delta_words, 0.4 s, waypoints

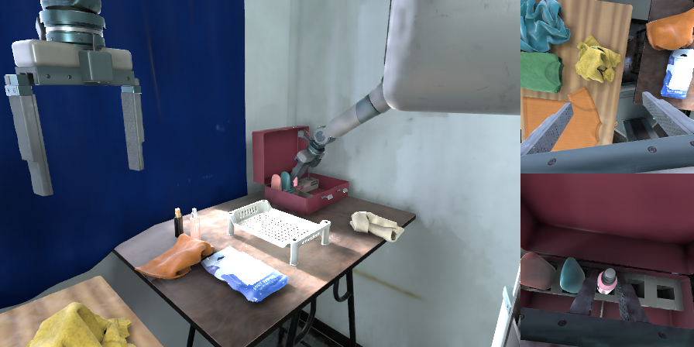R 145 393 1304, -41 82 40, 70 1 72, 32. L -233 119 426, 0 100 0, 49 0 87, 128. Base. Camera 461, 0 27 96, 100 -1 0

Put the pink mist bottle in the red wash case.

R right 0 tipright 1 open 15 L near 1 tipaway 0 B500500500
